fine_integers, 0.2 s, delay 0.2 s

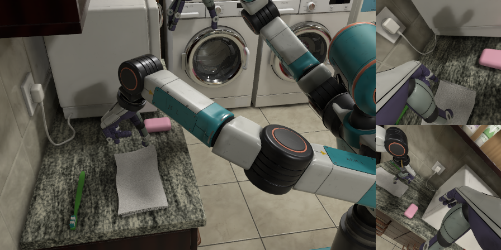R 518 -274 296, 0 0 -100, 100 0 0, 93, tips 15 -10 122, 21 103 119, 4 105 123, -13 105 119, -28 101 98. L 710 -95 72, -20 5 -98, -84 51 20, 42, tips 15 -5 122, 15 -89 122, 7 -36 87, -8 -31 78, -18 -32 70. Camera 679 613 592, -13 -82 -56, -99 16 0
51808,-27404,29599,-22219,-22194,11,9310,1483,-972,12204,2128,10338,11906,394,10506,12291,-1255,10536,11947,-2837,10149,9843,70960,-9517,7153,14737,-25903,-2149,4245,1465,-522,12206,1490,-8942,12213,665,-3593,8689,-843,-3145,7818,-1848,-3210,7008

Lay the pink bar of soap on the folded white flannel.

51798,-27410,29601,-22225,-22192,6,9310,1481,-970,12205,2128,10337,11907,393,10506,12291,-1256,10535,11947,-2838,10148,9843,68715,-13431,7403,10881,-28216,-1666,4240,1459,-527,12206,1489,-8967,12223,663,-3594,8697,-833,-3086,7799,-1831,-3223,7038
